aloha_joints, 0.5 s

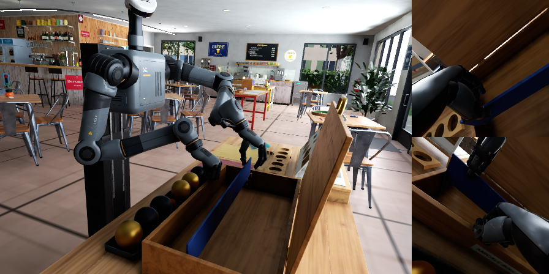R joints -13 13 -30 126 -16 -77 37, 443 -155 87, 2 2 -100, 99 -12 1, 0, tips 37 65 102, 25 44 64, 6 40 65, -13 37 60. L joints 76 32 -90 99 38 -67 91, 578 -67 151, 0 0 -100, -99 12 0, 29, tips 15 -19 125, 25 -65 125, 6 -65 125, -14 -65 121. Torso joints 702. Base. Camera 658 -1013 495, -26 93 -26, 96 29 6
[1.319, 0.561, -1.579, 1.725, 0.667, -1.173, 1.596, 0.30, 0.015, -0.019, 0.125, 0.025, -0.065, 0.125, 0.006, -0.065, 0.125, -0.014, -0.065, 0.121, -0.234, 0.234, -0.524, 2.195, -0.277, -1.336, 0.642, 0.00, 0.037, 0.065, 0.102, 0.025, 0.044, 0.064, 0.006, 0.040, 0.065, -0.013, 0.037, 0.060, 0.702, 0.000, 0.000, 0.000]

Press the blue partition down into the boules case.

[1.297, 0.611, -1.601, 1.848, 0.610, -1.219, 1.667, 0.20, 0.016, -0.029, 0.123, 0.025, -0.065, 0.124, 0.006, -0.065, 0.124, -0.014, -0.066, 0.121, -0.234, 0.235, -0.533, 2.169, -0.289, -1.333, 0.647, 0.00, 0.035, 0.066, 0.102, 0.025, 0.042, 0.064, 0.006, 0.040, 0.064, -0.013, 0.038, 0.060, 0.700, 0.000, 0.000, 0.000]
